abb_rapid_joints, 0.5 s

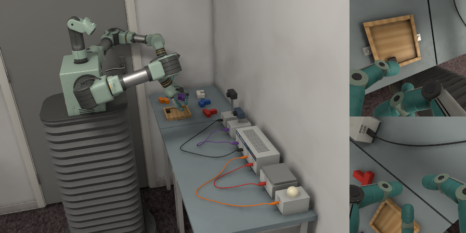R joints 104 3 -112 108 -137 88 85, 499 51 167, 47 0 -88, -88 0 -47, 34, tips 0 -16 142, 25 15 147, -26 14 147. L joints 108 71 -111 102 -87 75 -67, 481 339 208, 16 -44 -88, 30 -83 47, 31, tips 0 -29 102, 18 -10 147, -18 -11 146. Torso joints 386. Base. Camera 173 -1721 1033, 14 88 -46, 98 -19 -7
T_ROB_R: MoveAbsJ [103.8,3.0,-112.0,107.8,-137.5,87.7,85.3], vmax, fine, tool0;
T_ROB_R: g_MoveTo 33.8;
T_ROB_R: Set_thumb [0.0,-16.1,142.4];
T_ROB_R: Set_index [25.5,14.5,146.8];
T_ROB_R: Set_middle [-25.5,14.5,146.6];
T_ROB_L: MoveAbsJ [107.6,70.7,-111.2,101.7,-86.6,75.2,-67.1], vmax, fine, tool0;
T_ROB_L: g_MoveTo 30.9;
T_ROB_L: Set_thumb [0.0,-28.7,102.3];
T_ROB_L: Set_index [17.7,-10.1,147.1];
T_ROB_L: Set_middle [-18.4,-10.6,146.4];
Set_torso [386.1];
Set_base [0.0,0.0,0.0];

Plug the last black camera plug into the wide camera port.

T_ROB_R: MoveAbsJ [105.4,2.8,-110.9,111.5,-137.0,90.0,87.4], vmax, fine, tool0;
T_ROB_R: g_MoveTo 141.1;
T_ROB_R: Set_thumb [0.0,-81.4,146.7];
T_ROB_R: Set_index [70.7,40.8,146.4];
T_ROB_R: Set_middle [-70.7,41.2,146.2];
T_ROB_L: MoveAbsJ [107.5,70.7,-111.2,101.6,-86.6,75.1,-67.1], vmax, fine, tool0;
T_ROB_L: g_MoveTo 31.0;
T_ROB_L: Set_thumb [0.0,-28.6,101.7];
T_ROB_L: Set_index [17.5,-9.4,146.9];
T_ROB_L: Set_middle [-18.0,-10.1,146.8];
